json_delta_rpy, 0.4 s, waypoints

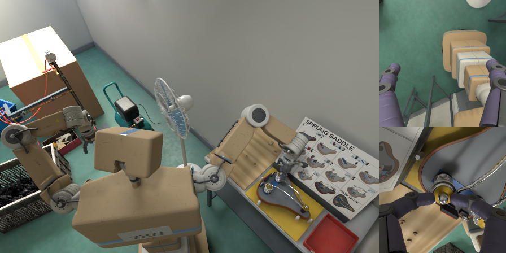R 116 -655 120, 0 0 -100, -91 42 0, 19, tips 0 -18 129, 0 17 130. L 331 238 264, 0 0 -100, 0 -100 0, 126, tips 0 75 146, 0 -74 147. Base. Camera -374 -193 1203, 63 -3 -77, -13 -99 -7

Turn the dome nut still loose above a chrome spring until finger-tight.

{"right": {"position": {"x": 0.0, "y": 0.5, "z": 0.0}, "rotation": {"roll": 0.1, "pitch": 0.1, "yaw": -8.5}, "grip": 0.00, "thumb": {"thumb_x": 0.0, "thumb_y": 6.6, "thumb_z": 0.7}, "index": {"index_x": 0.0, "index_y": -7.2, "index_z": 0.6}}, "left": {"position": {"x": 0.0, "y": 0.2, "z": 0.0}, "rotation": {"roll": -0.1, "pitch": 0.0, "yaw": 0.0}}, "base": {"forward": -0.3, "left": 0.1, "turn_left": 0.0}}
